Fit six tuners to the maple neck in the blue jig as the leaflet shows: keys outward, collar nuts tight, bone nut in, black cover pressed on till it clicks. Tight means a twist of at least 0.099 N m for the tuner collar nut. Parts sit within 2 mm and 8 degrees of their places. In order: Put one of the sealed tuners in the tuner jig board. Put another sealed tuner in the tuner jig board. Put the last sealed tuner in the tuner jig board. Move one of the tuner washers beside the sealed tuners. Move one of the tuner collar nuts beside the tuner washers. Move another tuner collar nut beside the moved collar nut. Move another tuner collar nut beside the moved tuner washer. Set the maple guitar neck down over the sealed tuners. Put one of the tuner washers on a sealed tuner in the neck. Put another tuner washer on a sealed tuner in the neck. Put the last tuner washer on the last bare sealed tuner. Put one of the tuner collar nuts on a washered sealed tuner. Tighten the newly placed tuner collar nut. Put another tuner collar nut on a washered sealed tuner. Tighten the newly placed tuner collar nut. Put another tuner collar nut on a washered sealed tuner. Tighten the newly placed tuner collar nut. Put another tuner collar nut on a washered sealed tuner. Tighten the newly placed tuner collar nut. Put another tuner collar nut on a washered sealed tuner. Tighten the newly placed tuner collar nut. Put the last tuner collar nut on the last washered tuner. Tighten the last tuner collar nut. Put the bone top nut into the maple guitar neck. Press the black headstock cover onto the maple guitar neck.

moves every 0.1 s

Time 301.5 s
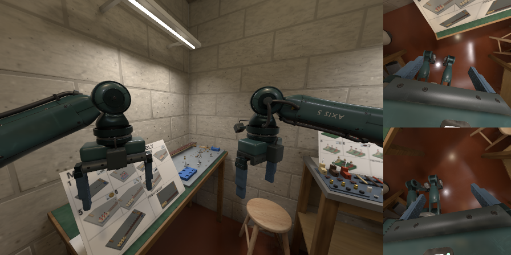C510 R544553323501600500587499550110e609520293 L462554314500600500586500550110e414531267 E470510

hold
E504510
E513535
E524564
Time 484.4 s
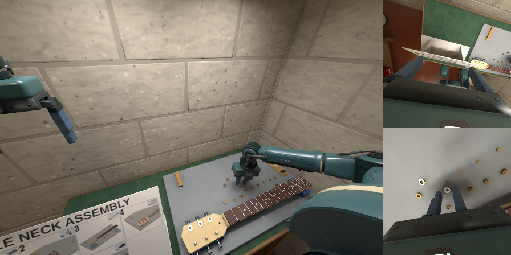C532 R562645348500600500600500499027e611564298 L420545300500600500593500537110e380512241 E478532

R499506500
R500506500
R500506500
R499506500500500500505
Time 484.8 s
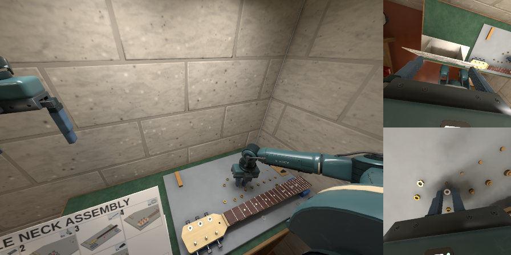C532 R562648348500600500600500499022e610565298 L420545300500600500593500537110e380512241 E478532

R499506500500500500514
R500505500
R501505500
R501500500500500500491
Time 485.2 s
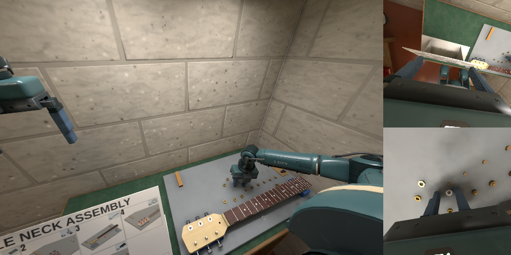C533 R563650347500600500600500500036e611567297 L422546298500600500593500538110e382513239 E478532

hold
hold
R500500500
hold
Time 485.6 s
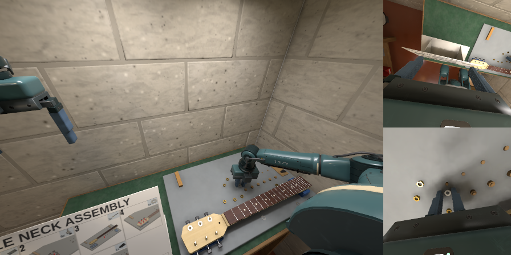C532 R562649348500600500600500499022e610566298 L420545300500600500593500537110e380512241 E478532

hold
R500500500500500500491
hold
hold
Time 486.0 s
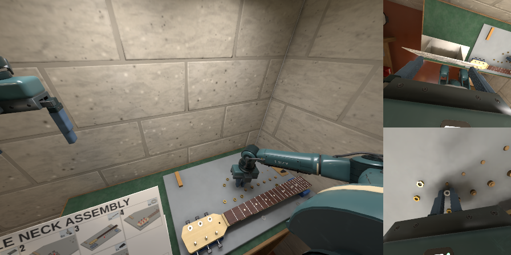C532 R562649348500600500600500499015e610566298 L420545300500600500593500537110e380512241 E478532

R500500500500500500497
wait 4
R500494500
R499488499
R495480495
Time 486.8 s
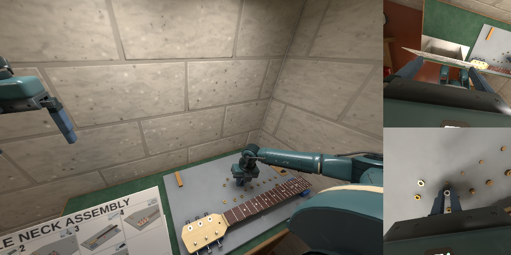C532 R562647348500600500600500499014e610565298 L420545300500600500593500537110e380512241 E478532

R488475488
R479472479
R471475470
R466479465
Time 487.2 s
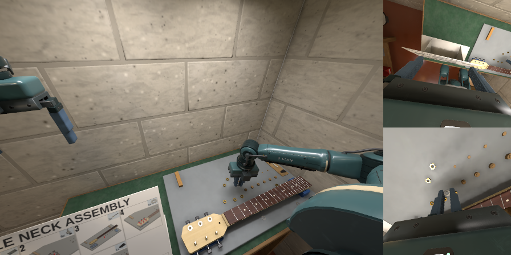C532 R554636340500600500600500499014e612561297 L420545300500600500593500537110e380512241 E478532

R464483463
R463487463
R462490462
R461492460
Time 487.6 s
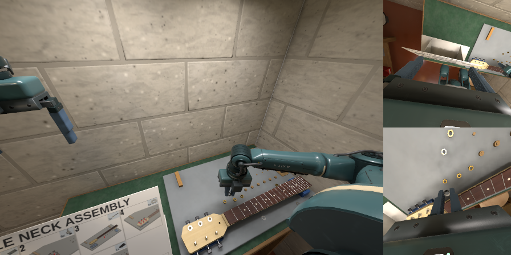C532 R538630325500600500600500499014e608566300 L420545300500600500593500537110e380512241 E478532

R462494461
R462496461499500501500
R462498461
R462500462
